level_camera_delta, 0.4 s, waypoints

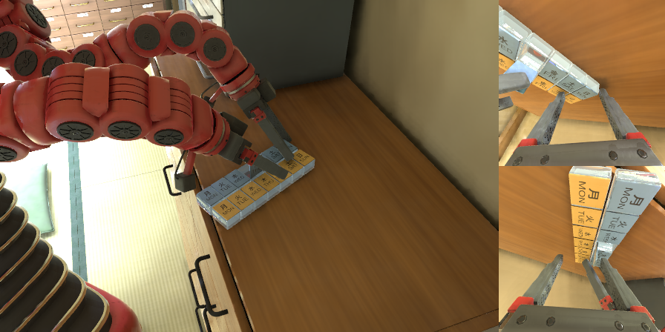R 20 508 564, 57 73 37, -65 14 75, 70. L 64 542 654, 56 80 -21, 2 25 97, 64. Camera 573, -1 67 74, 100 1 0

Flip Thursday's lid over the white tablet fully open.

R499510500520497519500 L499505499502500501498
